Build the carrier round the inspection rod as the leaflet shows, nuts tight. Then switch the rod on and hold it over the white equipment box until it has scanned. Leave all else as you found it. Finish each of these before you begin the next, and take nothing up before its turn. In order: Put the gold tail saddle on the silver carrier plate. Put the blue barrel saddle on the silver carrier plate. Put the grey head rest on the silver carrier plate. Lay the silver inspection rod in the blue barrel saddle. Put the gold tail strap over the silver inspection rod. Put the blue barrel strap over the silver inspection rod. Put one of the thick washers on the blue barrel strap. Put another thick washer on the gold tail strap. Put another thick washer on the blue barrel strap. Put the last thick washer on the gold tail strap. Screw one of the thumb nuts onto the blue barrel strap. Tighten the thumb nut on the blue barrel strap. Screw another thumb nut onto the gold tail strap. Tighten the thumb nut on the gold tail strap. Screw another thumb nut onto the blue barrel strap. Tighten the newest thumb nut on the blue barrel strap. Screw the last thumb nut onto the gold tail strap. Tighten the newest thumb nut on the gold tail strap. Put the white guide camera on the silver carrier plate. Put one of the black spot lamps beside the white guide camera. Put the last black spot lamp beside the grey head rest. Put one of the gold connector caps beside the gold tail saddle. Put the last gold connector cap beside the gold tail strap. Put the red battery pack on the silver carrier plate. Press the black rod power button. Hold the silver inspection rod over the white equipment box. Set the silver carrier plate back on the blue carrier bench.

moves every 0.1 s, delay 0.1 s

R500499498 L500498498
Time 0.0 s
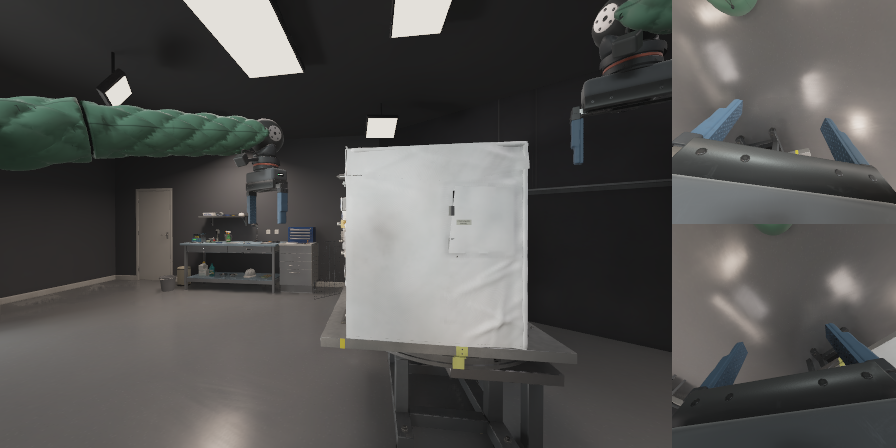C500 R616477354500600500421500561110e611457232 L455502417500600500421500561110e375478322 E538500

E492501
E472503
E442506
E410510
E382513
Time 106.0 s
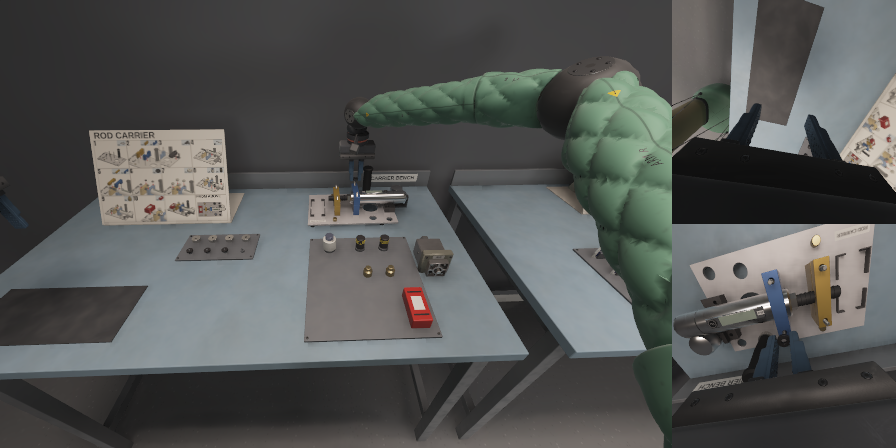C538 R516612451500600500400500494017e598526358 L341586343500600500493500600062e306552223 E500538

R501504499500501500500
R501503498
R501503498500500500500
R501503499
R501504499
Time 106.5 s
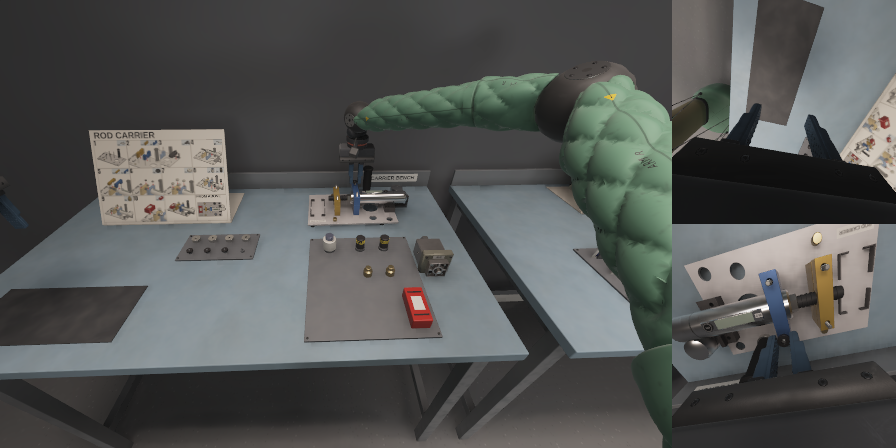C538 R516614451500600500400500495017e598527358 L341586343500600500493500600062e306552222 E500538

R501504499
R501504499
hold
hold
R501498499
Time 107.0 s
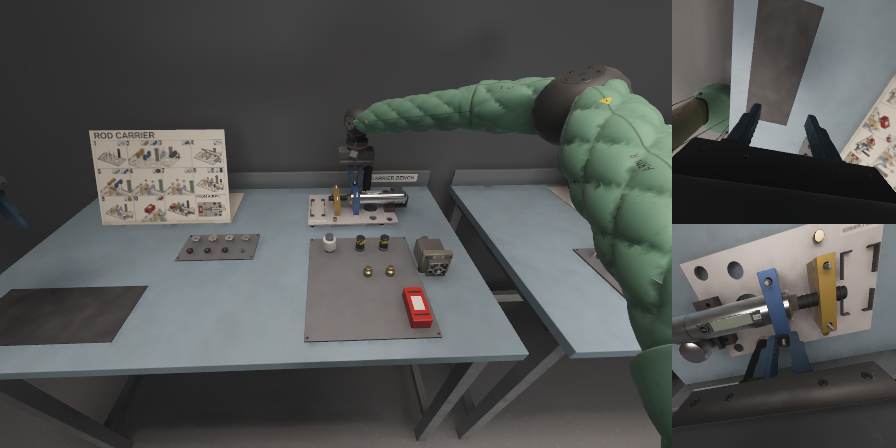C538 R516617452500600500400500495017e598529359 L341586343500600500493500600062e306552223 E500538

hold
hold
hold
R501499498500500500515
hold
R501500498
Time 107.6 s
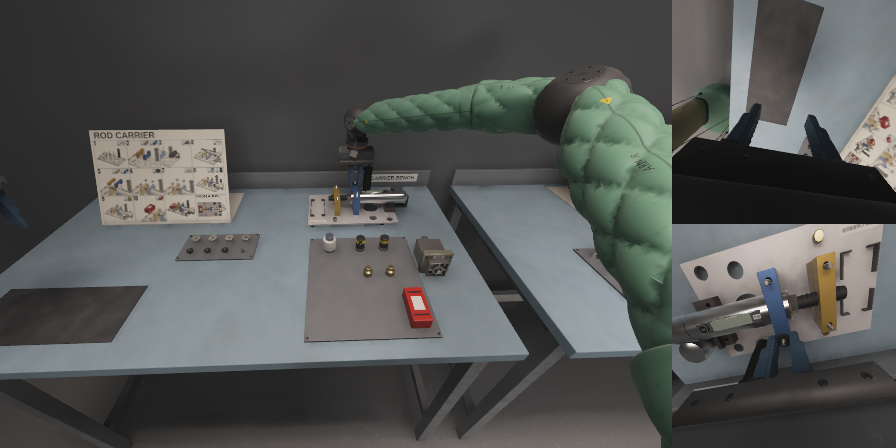C538 R516616451500600500400500495017e598529358 L341586343500600500493500600062e306552222 E500538

hold
hold
hold
hold
R501491499
R500481498500500500503
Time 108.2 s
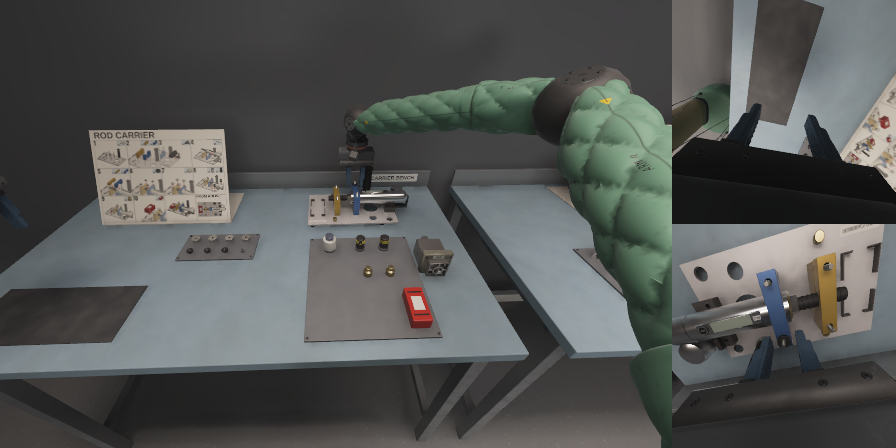C538 R516617451500600500400500495032e598529358 L341586343500600500493500600062e306552222 E500538

R489477491
R475478481
R464486474e480492503
R459498471e476496505
R455505469e472501507
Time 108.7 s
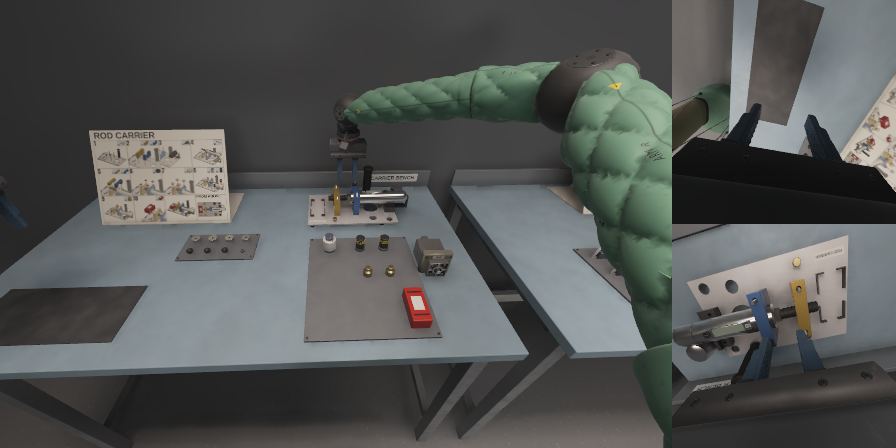C538 R506608445500600500400500495035e595523358 L341586343500600500493500600062e306552222 E500538

R455506469e472502506
R457506469e472503506
R457505468e470503506
R456505468e468504506
R457505469e467505506
